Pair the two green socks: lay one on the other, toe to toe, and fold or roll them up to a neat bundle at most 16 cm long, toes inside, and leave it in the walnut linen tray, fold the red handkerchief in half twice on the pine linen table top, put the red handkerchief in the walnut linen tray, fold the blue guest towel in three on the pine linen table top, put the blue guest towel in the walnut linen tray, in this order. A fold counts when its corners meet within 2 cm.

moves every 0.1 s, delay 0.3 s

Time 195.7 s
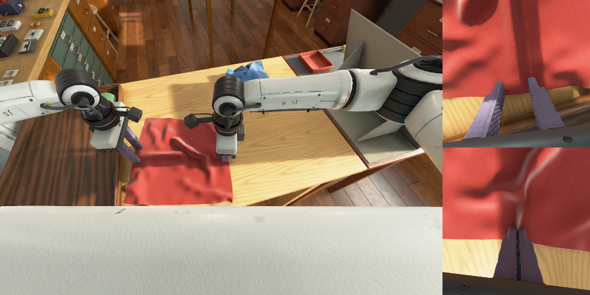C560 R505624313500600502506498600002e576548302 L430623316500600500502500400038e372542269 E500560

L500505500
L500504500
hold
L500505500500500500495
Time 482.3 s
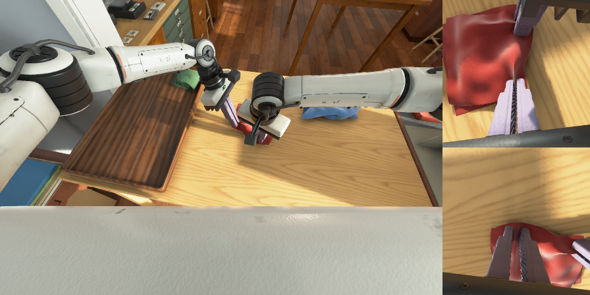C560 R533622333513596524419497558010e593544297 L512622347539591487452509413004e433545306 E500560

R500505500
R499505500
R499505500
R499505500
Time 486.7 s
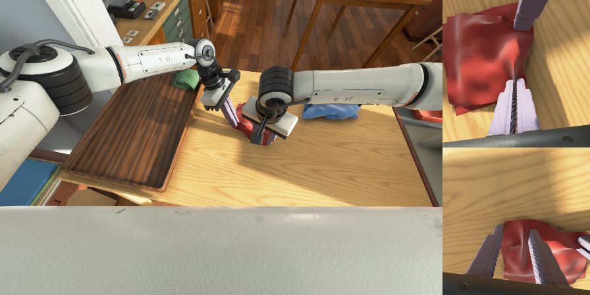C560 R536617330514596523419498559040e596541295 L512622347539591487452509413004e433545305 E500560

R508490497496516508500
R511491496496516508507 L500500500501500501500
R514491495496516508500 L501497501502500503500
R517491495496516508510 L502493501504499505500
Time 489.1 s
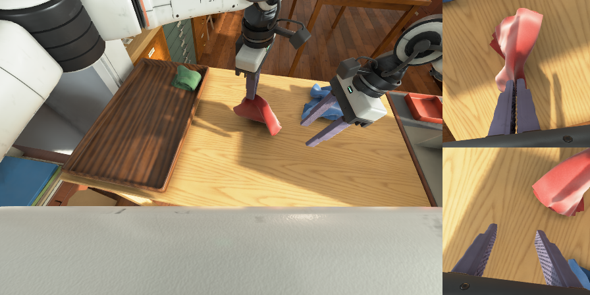C560 R564600319474597503505498600060e628537263 L523589348507599513452515414004e451523305 E500560

L502475499503499505500
L502476498502499505500
L501479497502499505500
L501483498503499505500
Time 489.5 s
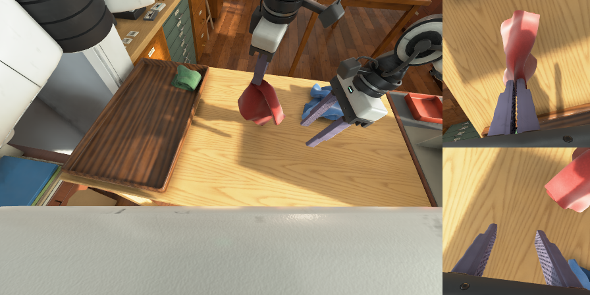C560 R564600319475597503505499600060e628537262 L525576348498598521452517414004e459515301 E500560

L500489499
hold
L499499500
hold
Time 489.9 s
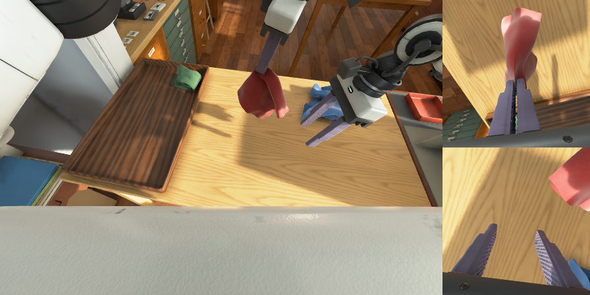C560 R564600319475597503505498600060e628537262 L526567347490597524452517414004e465510298 E500560

L500500500500500501500
hold
hold
hold
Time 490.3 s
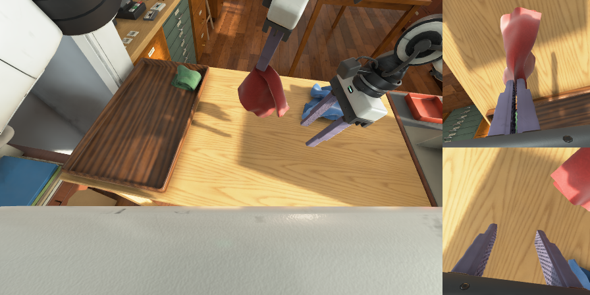C560 R564600319475597503505498600060e628537262 L526566347489596524452517414004e465510298 E500560

hold
hold
hold
hold
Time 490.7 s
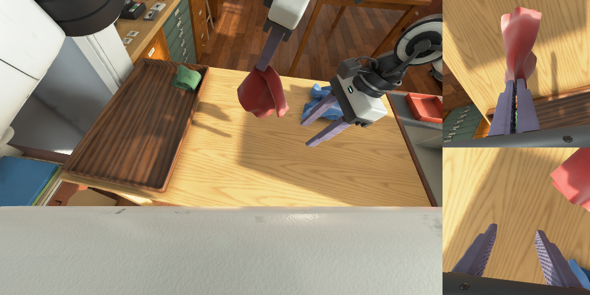C560 R564600319475597503505498600060e628537262 L526566347488596524452516414004e466510297 E500560

hold
hold
hold
hold
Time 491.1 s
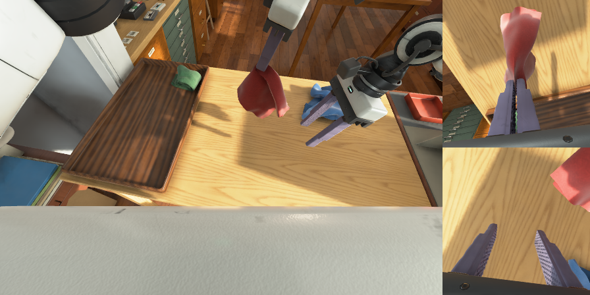C560 R564600319475597503505498600060e628537262 L526566347489596524452516414004e466510297 E500560

hold
hold
hold
hold
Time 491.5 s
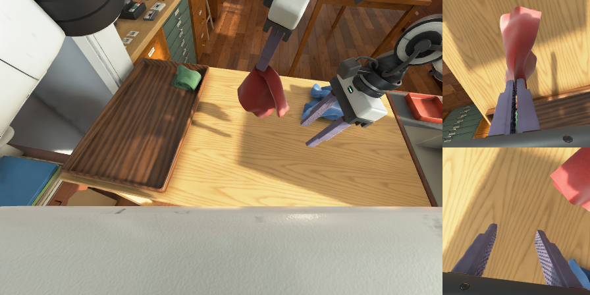C560 R564600319475597503505498600060e628537262 L526566347489596524452516414004e466510297 E500560

hold
hold
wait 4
R500495503501504504506
R500490505501507508512
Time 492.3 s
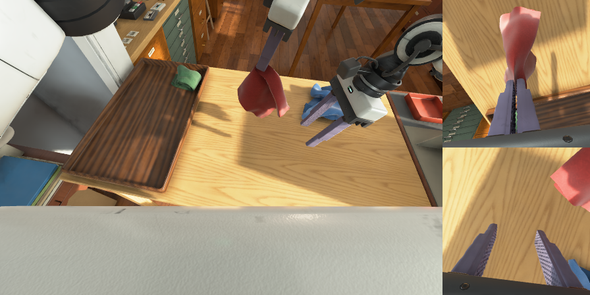C560 R564600319475597503505498600060e628537262 L526566347489596524452516414004e466510297 E500560

R501486507501509510500
R501485509502509510511
R501484510502508510500
R501484510501508510506
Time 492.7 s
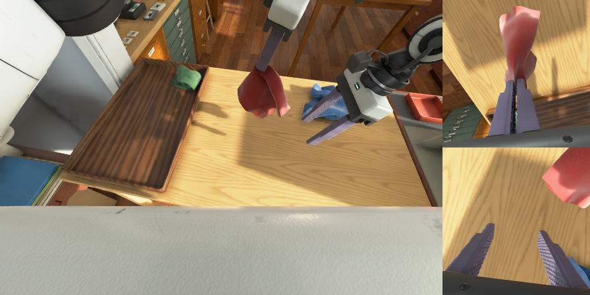C560 R564598320468594506512498599072e629537260 L526566347489596524452516414004e466510298 E500560

R501486510501509510500
R500488511502508510500
R497489511500505510500
R493491511498502511500
